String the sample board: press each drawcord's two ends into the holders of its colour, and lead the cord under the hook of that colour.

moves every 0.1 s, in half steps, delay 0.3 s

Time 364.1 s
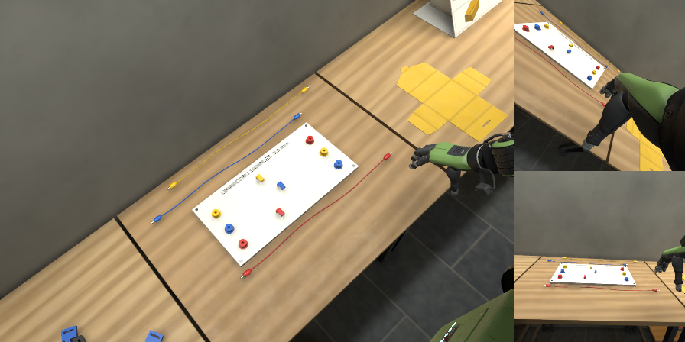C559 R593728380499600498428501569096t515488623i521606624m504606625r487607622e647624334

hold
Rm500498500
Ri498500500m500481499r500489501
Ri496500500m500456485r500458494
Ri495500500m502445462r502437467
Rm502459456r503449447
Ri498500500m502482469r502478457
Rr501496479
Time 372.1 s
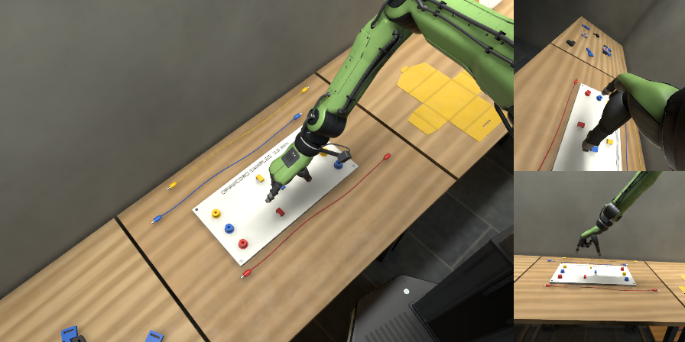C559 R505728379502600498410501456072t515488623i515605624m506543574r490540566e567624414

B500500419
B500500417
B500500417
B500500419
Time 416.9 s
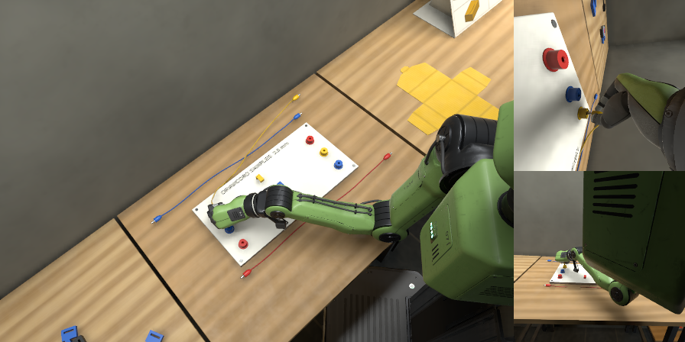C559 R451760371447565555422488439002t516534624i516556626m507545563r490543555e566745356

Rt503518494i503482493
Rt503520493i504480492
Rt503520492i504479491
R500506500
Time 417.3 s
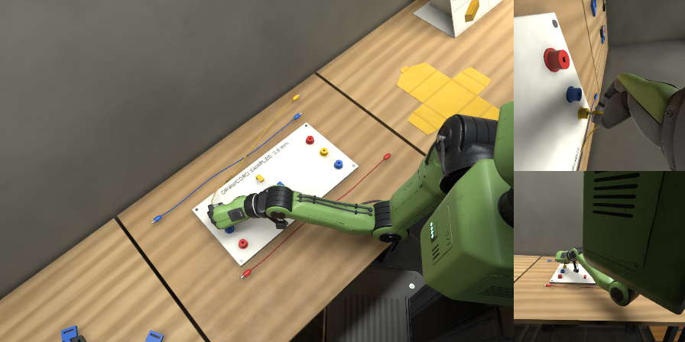C559 R451760371447565555422488439001t516535624i516557626m507545563r490543555e566745356

R498496501t500514494i500484492
R500490500
R500488500493502492500t500499502i500501501m499499512r500497511
R498492501488504485500
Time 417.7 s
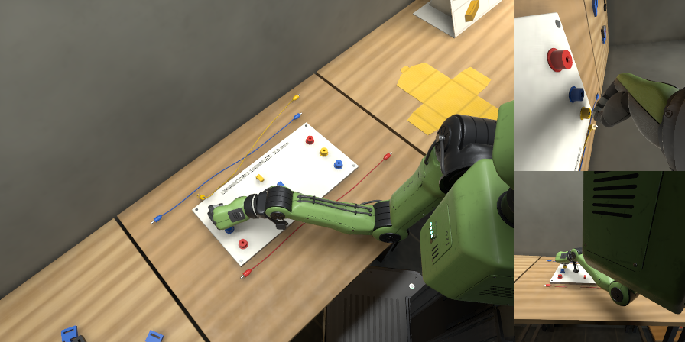C559 R451761371448565554422488439000t516541622i517550624m507545563r490543555e566745356

R498496501491504488500t501501502i500500501
Rt500504500
R502502499t501506498i501495498m501500500r500501500
R500502500t501514495i502486495m500500497r500500497
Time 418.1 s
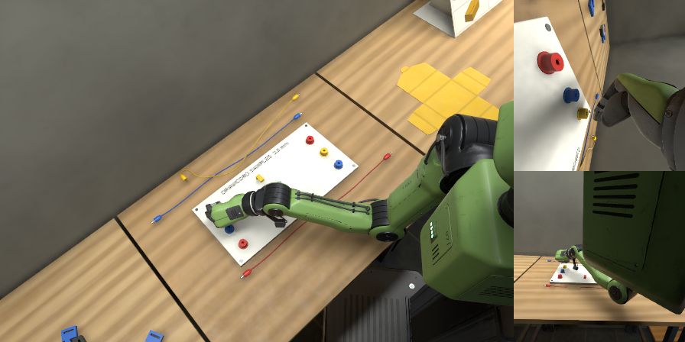C559 R451759371452570552420490441000t515539624i517552625m506543572r490540564e564745356

R500504500t503521491i504479490
R500504500t503521491i504479490m500500497r500500497
R500506500i504479490m500500497r500500497
Rm500500497r500500497
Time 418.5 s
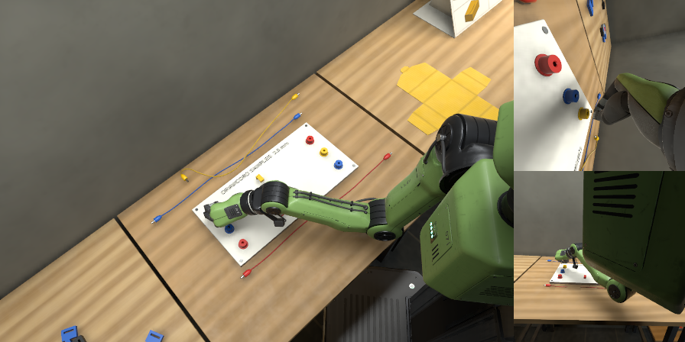C559 R451760371454572552420490441000t515541624i517551625m506544574r490540565e563744357

Rm500500497r500500497
Rm500500497r500500497
Rm500500497r500501497
Rm500500497
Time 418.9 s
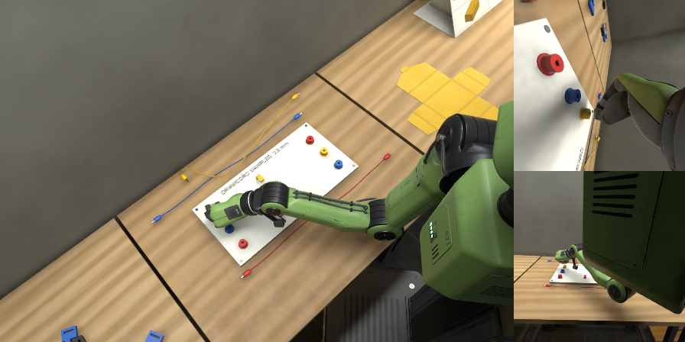C559 R451760371454572552420491441000t513542624i517550625m506544569r490540561e563744357

R500498500i504480491
R502484499t503514495i502486494m500500501r500500501
R502468499t502503498i500497498m500500506r500499505
R502462499t501495500i499506500m500499508r500500507
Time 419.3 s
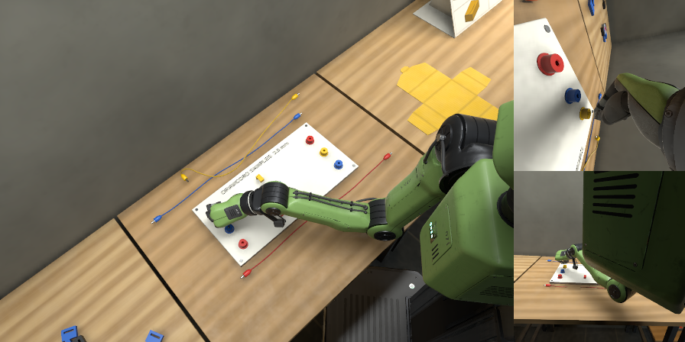C559 R451760371454572552420491441000t513542624i517550625m506544565r490541558e563744357

R504464500m500500507r500499506
R505466502t501494501i499507501m500499503r500500504
R508466505t501495501i499506501m500500502
R509470507t501496501
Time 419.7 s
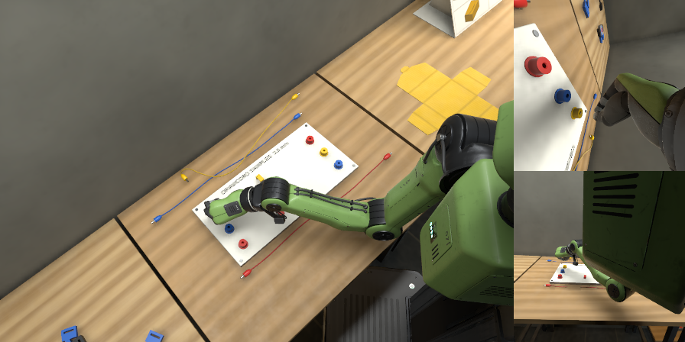C559 R451754371454572551420490441000t514539623i516553625m506543572r490541563e562744357

R512472508499502498500t500497500i499504500
R513474512t500497500
R514478514499504498500
R515482516499504496500t500497500i500503500
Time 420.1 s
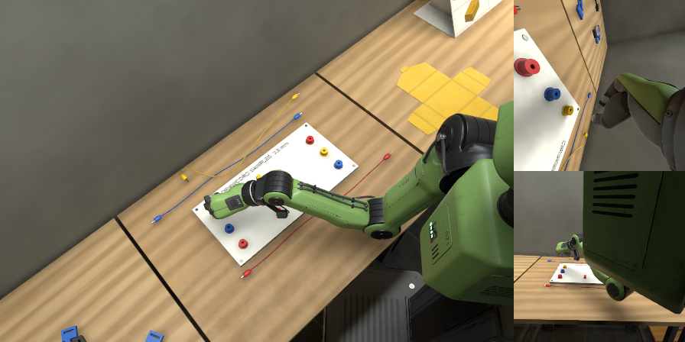C559 R454746372455573552419491442004t515533625i515560626m506543575r490540566e561744358

R518486519498506494500t500497500i500503500
R519490523498506494500t500497500i500504500
R518492525498508494500t500497500
R519494527498508494500t500497500i499503500
